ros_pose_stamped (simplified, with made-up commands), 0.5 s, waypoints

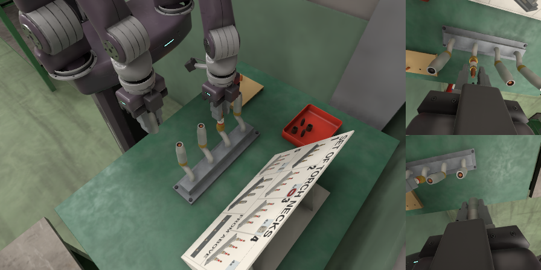R 337 -166 1101, 0 0 -100, 1 -100 0, 25. L 402 15 1029, 0 0 -100, -1 -100 0, 24. Base. Camera 714 -365 1581, -43 42 -80, 74 67 -5
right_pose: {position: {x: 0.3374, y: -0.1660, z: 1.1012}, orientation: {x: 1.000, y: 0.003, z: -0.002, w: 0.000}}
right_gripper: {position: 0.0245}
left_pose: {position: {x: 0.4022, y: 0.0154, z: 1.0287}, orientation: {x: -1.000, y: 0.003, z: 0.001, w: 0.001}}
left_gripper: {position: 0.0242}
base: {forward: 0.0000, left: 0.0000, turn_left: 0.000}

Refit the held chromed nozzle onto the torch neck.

right_pose: {position: {x: 0.3385, y: -0.1635, z: 1.1013}, orientation: {x: 1.000, y: 0.002, z: -0.002, w: 0.001}}
right_gripper: {position: 0.0135}
left_pose: {position: {x: 0.4020, y: 0.0154, z: 1.0461}, orientation: {x: -1.000, y: 0.003, z: 0.001, w: 0.000}}
left_gripper: {position: 0.0244}
base: {forward: 0.0000, left: -0.0001, turn_left: 0.000}
